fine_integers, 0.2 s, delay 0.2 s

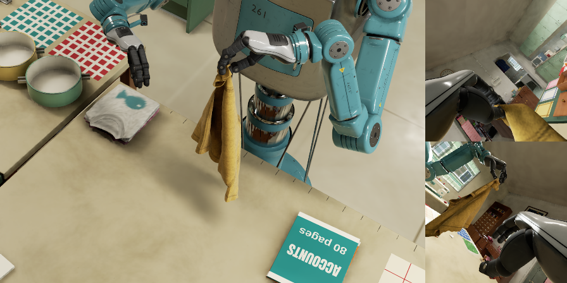R 440 -180 1043, 40 58 -71, 40 58 70, 52, tips 15 13 125, 21 80 126, 4 80 125. L 470 53 1252, 50 -50 -71, -51 49 -71, 0, tips 14 -37 125, 22 -49 125, 8 -50 125. Base. Camera 1328 477 2166, -57 -29 -77, -54 84 9
43956,-17957,104324,8066,25895,10668,5224,1511,1307,12479,2118,8022,12573,395,8039,12548,46991,5297,125163,-10315,24499,-10191,0,1423,-3717,12483,2207,-4856,12510,809,-4960,12521,0,0,0

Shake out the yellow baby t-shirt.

43951,-17958,104323,8044,25915,10671,5239,1525,1318,12482,2116,7969,12558,417,8093,12533,46985,5297,125173,-10314,24499,-10198,0,1940,-7151,10781,1781,-2665,11312,454,-3817,11882,1,0,0
